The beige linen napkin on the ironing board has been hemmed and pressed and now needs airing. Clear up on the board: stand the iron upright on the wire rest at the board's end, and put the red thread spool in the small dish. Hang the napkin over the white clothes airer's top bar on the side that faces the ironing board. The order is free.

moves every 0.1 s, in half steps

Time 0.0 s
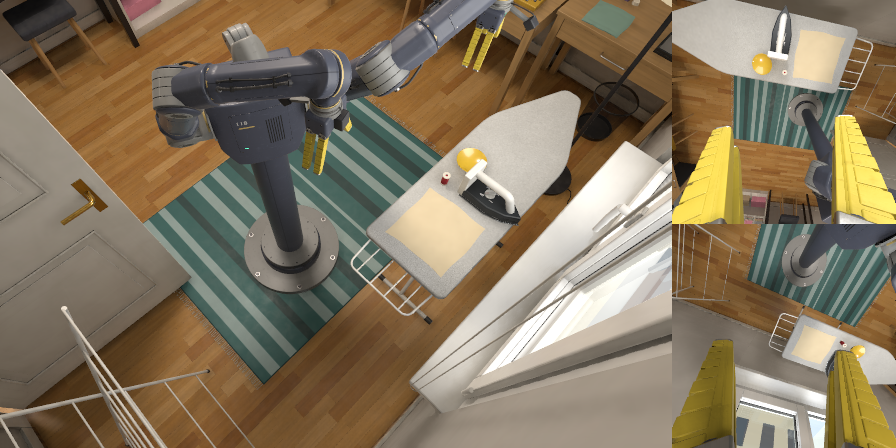C564 R492718405500600500550500587110e411687421 L593720482500600500450500413110e524695443

R500500500500500500460
R500504500500496500460
R500510497500490500460
R501522493499478502460
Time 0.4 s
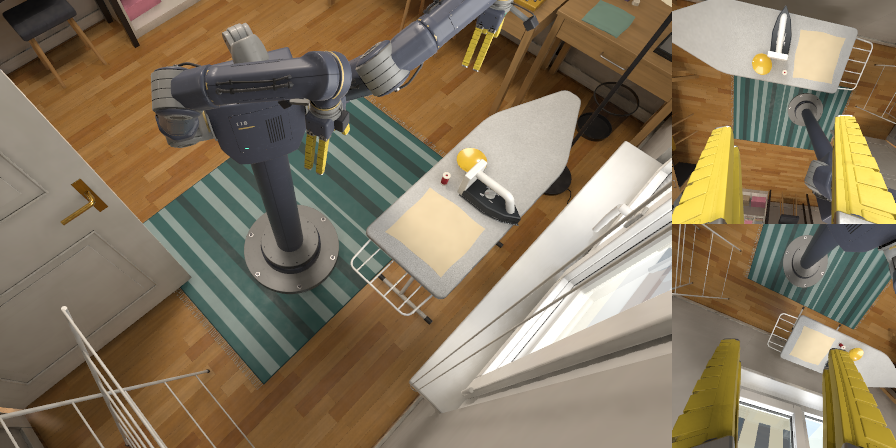C564 R492719405500600500547500588100e411687420 L593720482500600500450500413110e524695443

R500534487499464502462
R500546484499454502500
R500552482499448502500
R500554482499444502500
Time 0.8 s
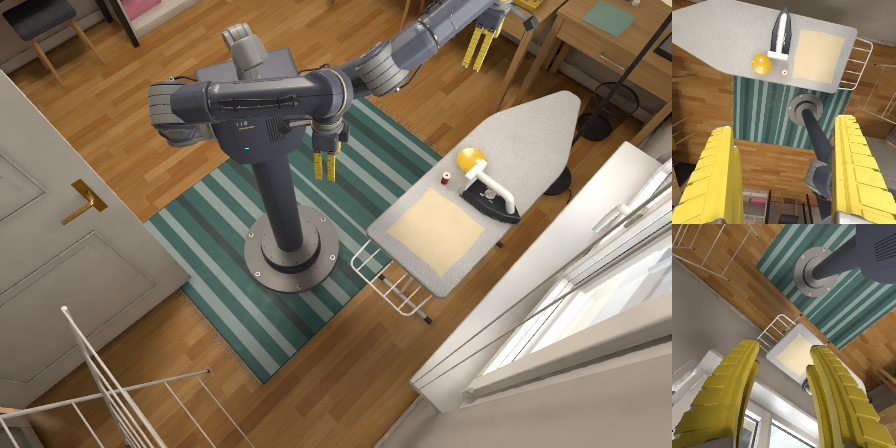C564 R492730401499600499511502599062e409690414 L593719482500600500450500413110e524695443

R500556482499442502500
R500556482499442502500
R500556482497444503500
R502556483497444503500
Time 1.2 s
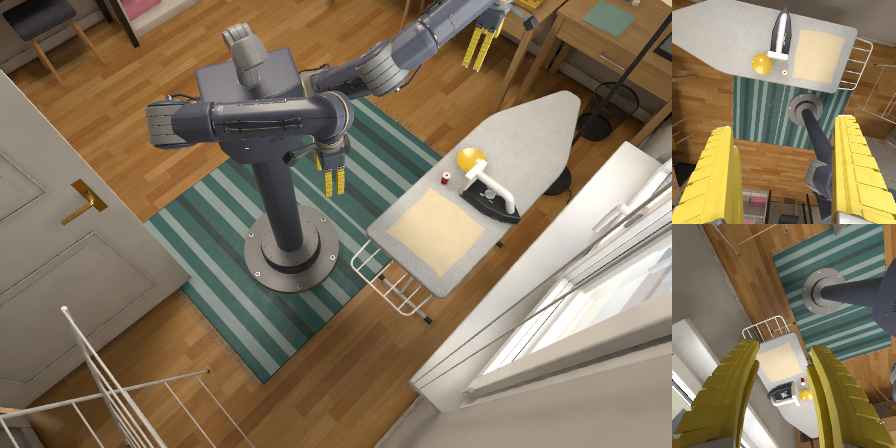C564 R492742397498600496468503595062e408695406 L593720482500600500450500413110e524695443

R502556483499444502500
R500556482499444502500
R499556480499444502500
R500556482499442502500
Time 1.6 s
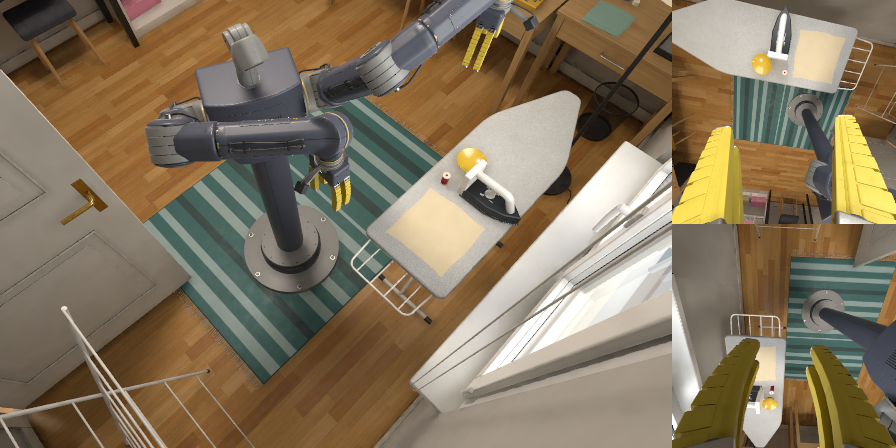C564 R492755393499600495431503572062e407701399 L593720482500600500450500413110e524695443

R500556482497442503500
R500556482497444503500
R502556483499444502500
R500554482499444502500
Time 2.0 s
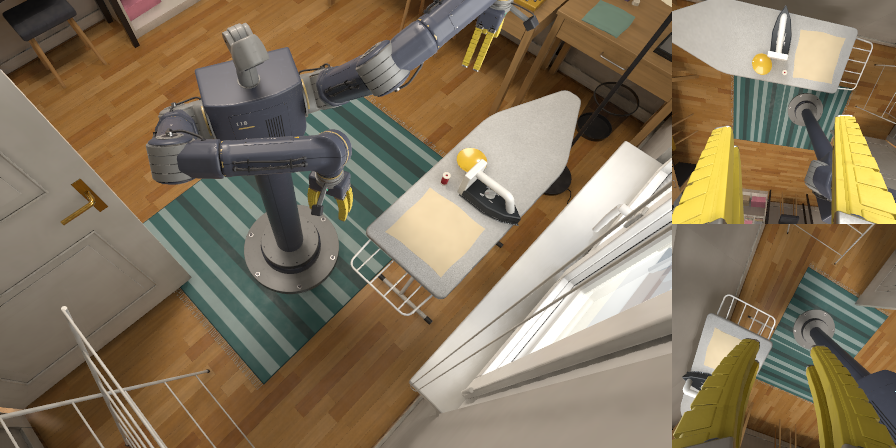C564 R492767389499600493407502536062e406708392 L593720482500600500450500413110e524695443

R500556482499444502500
R502556483499444502500
R502556483499442502500
R508558488496444499500
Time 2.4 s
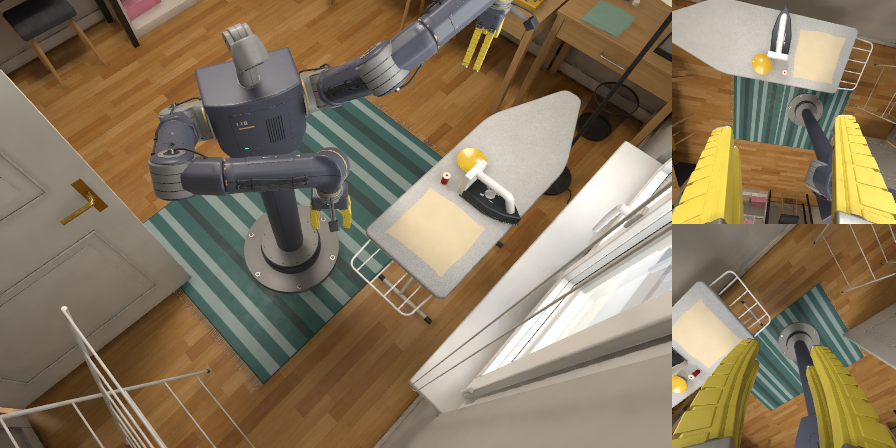C564 R493779386501600492400501494062e406715386 L593720482500600500450500413110e524695443

R517560496494444498500
R531564511494444492500
R547568525492446488500
R556570536490448484500
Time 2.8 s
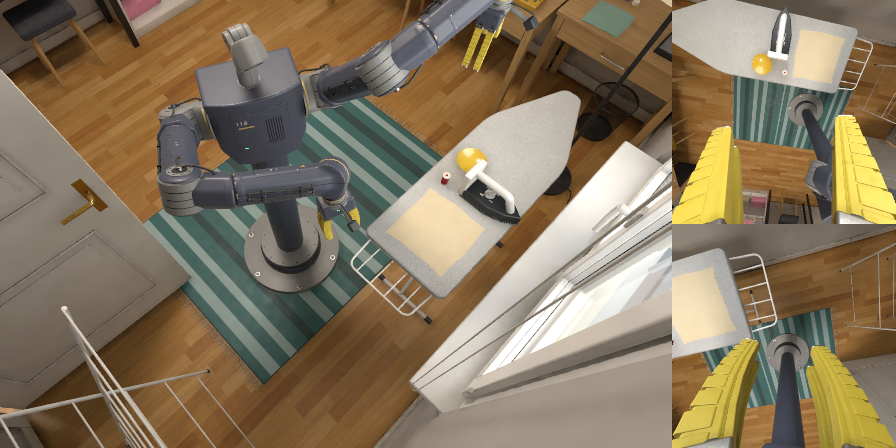C564 R500794389512599489411505454062e408723381 L593719482500600500450500413110e525695443

R564572542492446482500
R567572542491446479500
R567574542491446479500
R566574543491446479500
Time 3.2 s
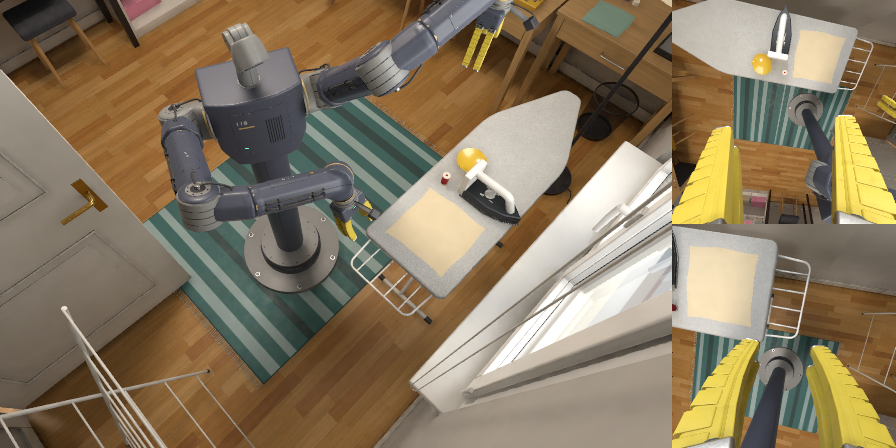C564 R515809398529595491438512422062e416736377 L593719482500600500450500413110e524695443

R567574545491446479500
R567572545491448479500
R566572543491448479500
R566574543491446479500
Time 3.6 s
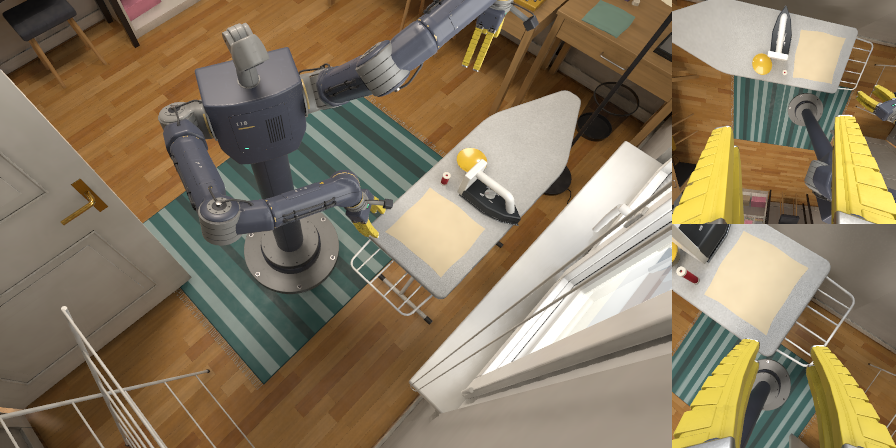C564 R529825408544590500476512404062e424751375 L593720482500600500450500413110e524695443

R566574543491446479500
R566574543491446479500
R567574542491448479500
R562568541493450481500
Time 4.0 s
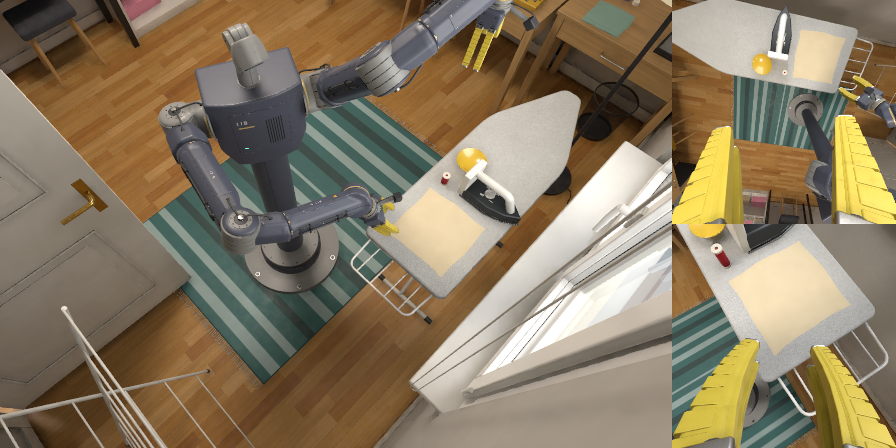C564 R543841417554583515517506402062e433770376 L593720482500600500450500413110e524695443

R555562537493456483500
R543548527493466486500
R530532518495478490500
R515518507498488493500
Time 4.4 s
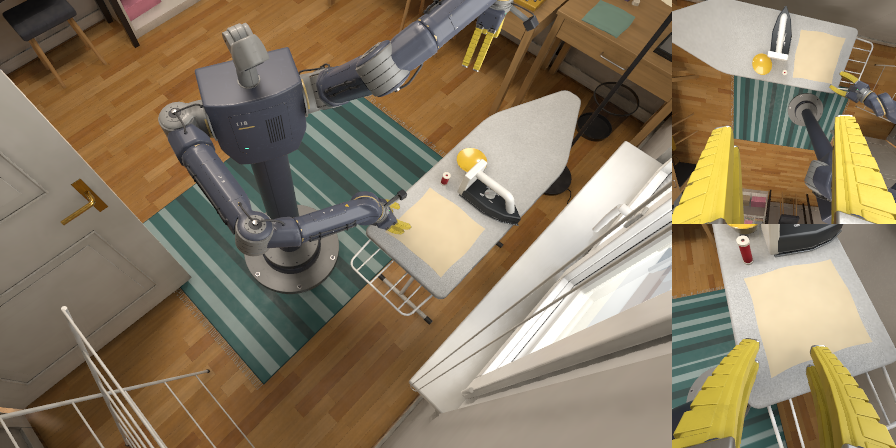C564 R551850423556579524540500408062e439782380 L593720482500600500450500413110e524695443

hold
R501500498500500500500
hold
hold
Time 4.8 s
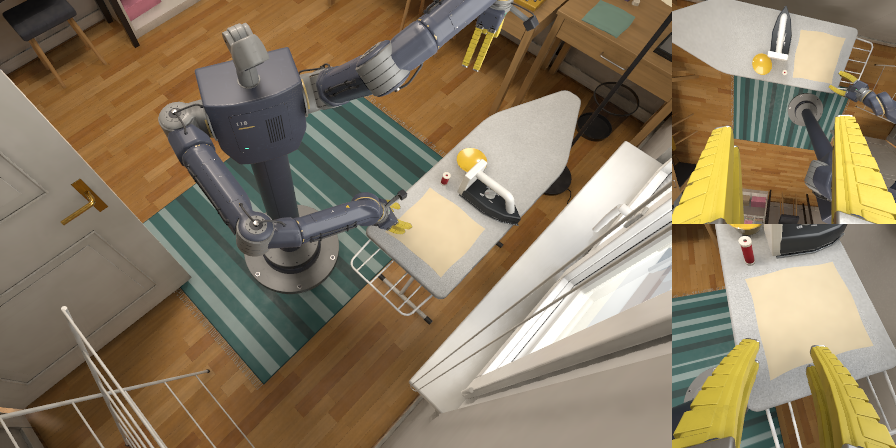C564 R551850423556579525540500409062e439784380 L593720482500600500450500413110e524695443

R500506500
R504512501
R513524503
R520538504500502500500
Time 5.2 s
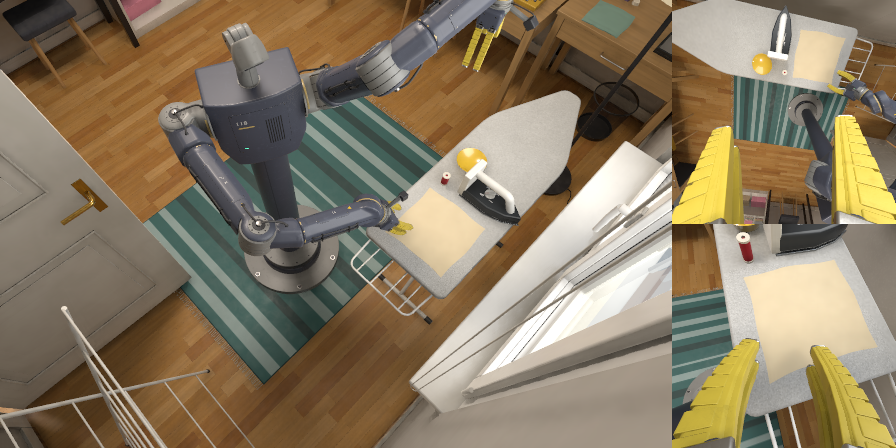C564 R553854424556579525540500408062e440786381 L593719482500600500450500413110e524695443

R524550505
R526558507500502500500
R524558505
R519550506500502500500
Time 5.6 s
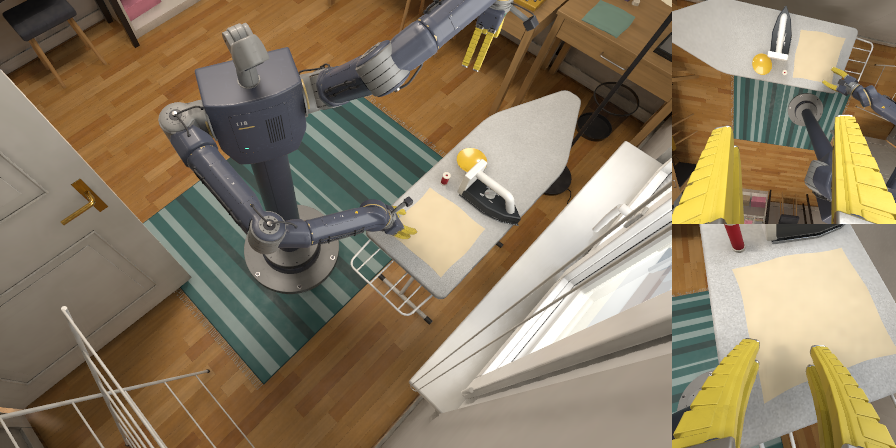C564 R559866425556579524539500408062e445795386 L593720482500600500450500413110e524695443

R513538503
R507526501
R503516500
R500508500
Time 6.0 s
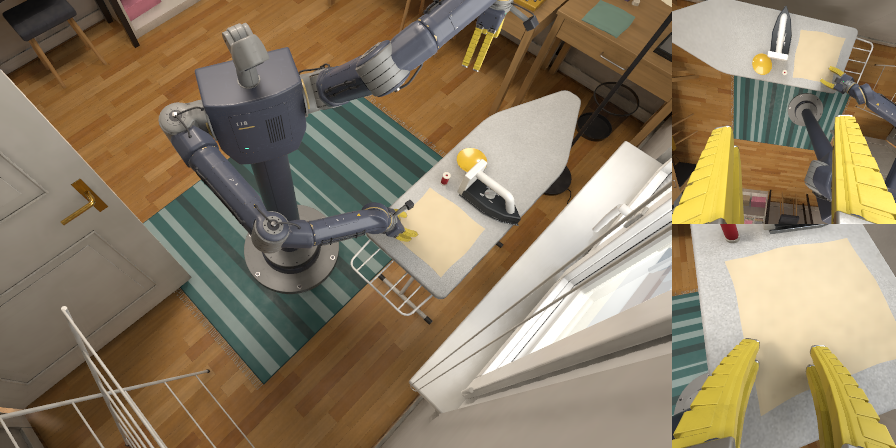C564 R560871425556579524539500408062e447799388 L593720482500600500450500413110e524695443

R500504500
hold
hold
hold
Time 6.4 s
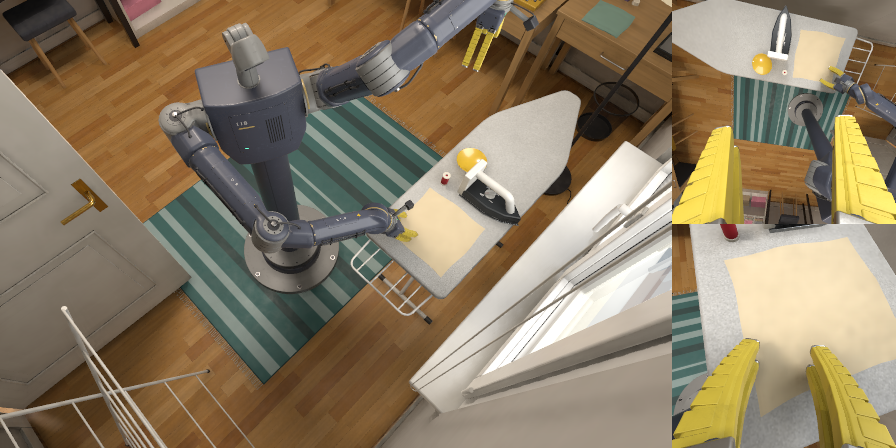C564 R560872425557579524539500408062e447800388 L593720482500600500450500413110e524695443

R500502500
R500504500500500500487
R500504500
hold
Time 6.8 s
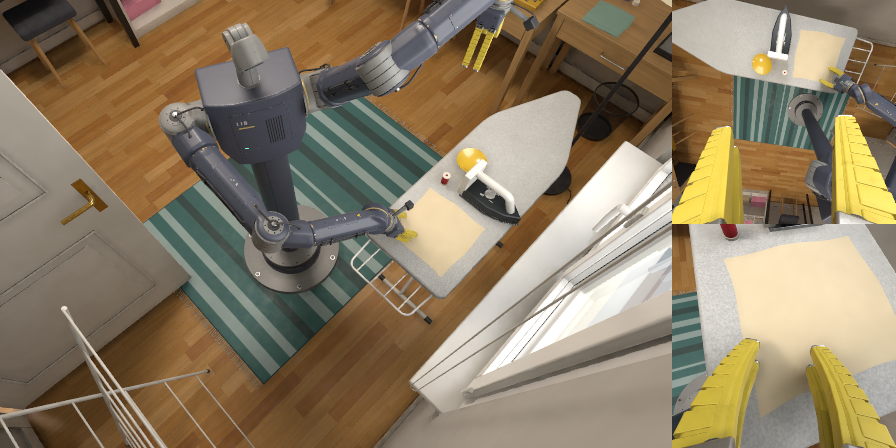C564 R560872425557579524539500408062e447800388 L593720482500600500450500413110e524695443

hold
hold
hold
R500502500500500500487
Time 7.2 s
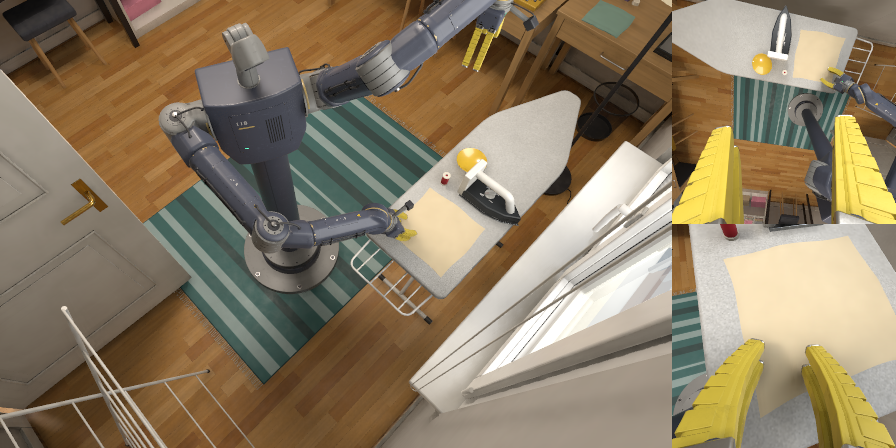C564 R560872425557579524539500408048e447800389 L593720482500600500450500413110e524695443

hold
R500502500
R500504500
R500506500500500500487
